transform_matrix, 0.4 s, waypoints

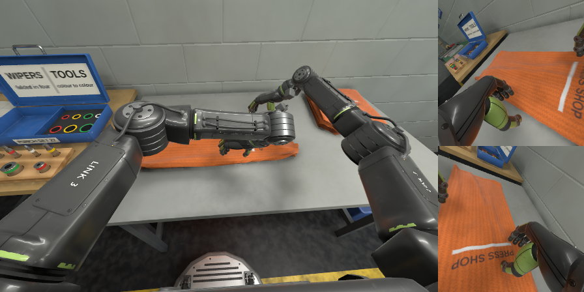R 641 -208 891, -10 11 -99, 57 82 4, 47, tips 15 16 124, 21 78 125, 4 78 125, -13 78 121, -28 81 109. L 467 -90 891, 14 -5 -99, -55 -83 -4, 48, tips 15 -15 124, 21 -78 126, 4 -78 125, -12 -79 121, -28 -80 109. Base. Head -3 48. Camera 103 -7 1325, 67 -3 -74, -5 -100 0
right matrix: -0.817 0.568 -0.096 0.641 0.558 0.822 0.112 -0.208 0.143 0.038 -0.989 0.891; gripper: 0.047; thumb: 0.015 0.016 0.124; index: 0.021 0.078 0.125; middle: 0.004 0.078 0.125; ring: -0.013 0.078 0.121; little: -0.028 0.081 0.109
left matrix: 0.822 -0.553 0.137 0.467 -0.553 -0.832 -0.045 -0.090 0.139 -0.039 -0.989 0.891; gripper: 0.048; thumb: 0.015 -0.015 0.124; index: 0.021 -0.078 0.126; middle: 0.004 -0.078 0.125; ring: -0.012 -0.079 0.121; little: -0.028 -0.080 0.109
base: 0.000 0.000 0.000
head: -0.053 0.837

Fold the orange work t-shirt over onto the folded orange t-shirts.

right matrix: -0.817 0.568 -0.095 0.641 0.558 0.822 0.112 -0.206 0.142 0.039 -0.989 0.892; thumb: 0.015 0.015 0.124; little: -0.027 0.081 0.109
left matrix: 0.822 -0.553 0.137 0.466 -0.553 -0.832 -0.045 -0.088 0.139 -0.039 -0.989 0.891; gripper: 0.049
base: 0.000 -0.015 0.038
